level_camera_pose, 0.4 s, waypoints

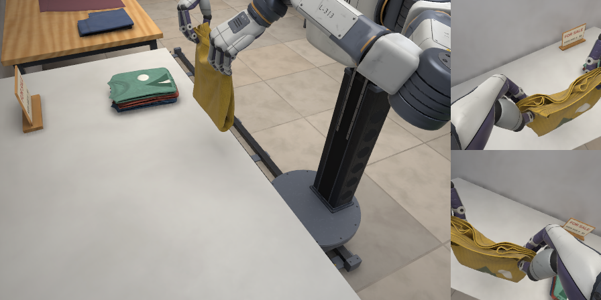R -69 354 837, 14 94 -31, -91 0 -42, 3, tips 15 37 124, 20 55 125, 5 54 125, -13 48 121, -28 50 109. L -6 354 697, -14 94 32, 91 0 42, 4, tips 15 -34 124, 21 -53 126, 4 -52 126, -13 -47 122, -28 -49 109. Base. Camera 685, 0 67 74, 100 0 0
R483589459514594469409500458003t500500500i500500500m500500500r500500500l500500500 L499588424486594532591500542004t500500500i500500500m500500500r500500500l500500500 B500500500

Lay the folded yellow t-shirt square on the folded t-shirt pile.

R483589460514594469409500458000t502519493i500488495m500494497r500500501 L498588425486594531591500542000t501488497i499506498m501504498 B502397481
